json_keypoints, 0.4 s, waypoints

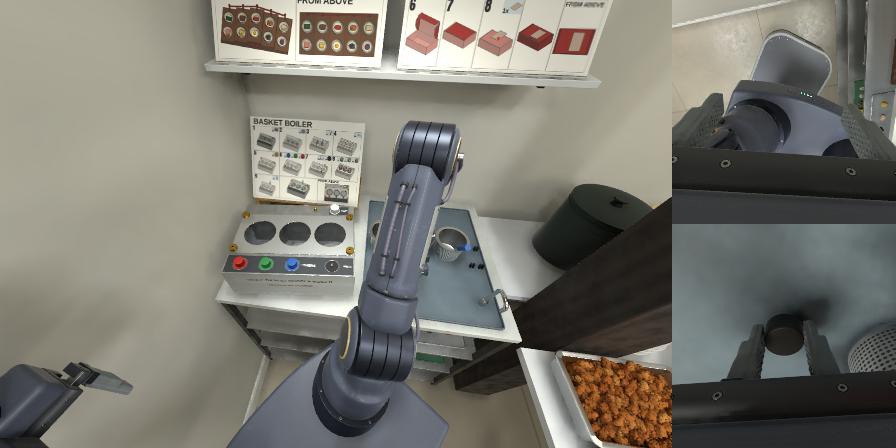R 123 -552 36, -12 -17 -98, 81 -59 0, 35. L 250 156 383, 0 0 -100, 34 -94 0, 110. Base. Head -47 48. Camera 25 -60 766, 46 -49 -75, -73 -68 0
{"right": {"points": [137.5, -531.5, 153.0, 101.1, -535.5, 35.5, 145.1, -567.7, 35.6]}, "left": {"points": [250.1, 155.6, 503.1, 272.4, 94.4, 383.2, 228.4, 216.8, 383.1]}, "base": [0.0, 0.0, 0.000], "head": [-0.819, 0.839]}

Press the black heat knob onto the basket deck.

{"right": {"points": [155.3, -507.7, 238.5, 132.6, -521.7, 121.0, 149.2, -533.9, 121.0]}, "left": {"points": [249.9, 156.6, 503.0, 272.2, 95.3, 383.2, 228.2, 217.6, 382.9]}}
